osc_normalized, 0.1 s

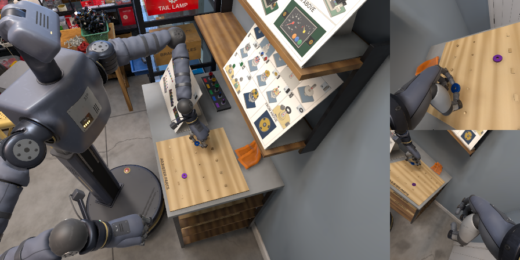R 441 -300 352, 0 0 -100, 76 65 0, 11, tips 17 28 107, 17 66 108, 6 43 74, -10 40 66, -21 39 60. L 466 210 73, -9 0 -100, -94 34 9, 12, tips 17 -28 107, 18 -65 108, 6 -45 62, -10 -42 56, -22 -42 51. Base. Camera 661 -401 1082, -19 55 -81, 95 31 -1

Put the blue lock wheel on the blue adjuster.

[0.000, 0.000, 0.000, 0.000, 0.000, 0.000, 0.76, 0.000, 0.000, 0.000, 0.000, 0.000, 0.000, 0.000, 0.000, 0.000, 0.000, 0.000, 0.000, 0.000, 0.000, 0.000, 0.127, 0.087, -0.004, 0.015, 0.020, 0.096, 1.00, 0.000, 0.000, 0.000, 0.000, 0.000, 0.000, 0.000, 0.000, 0.000, 0.000, 0.000, 0.000, 0.000, 0.000, 0.000, 0.000, 0.000, 0.000]
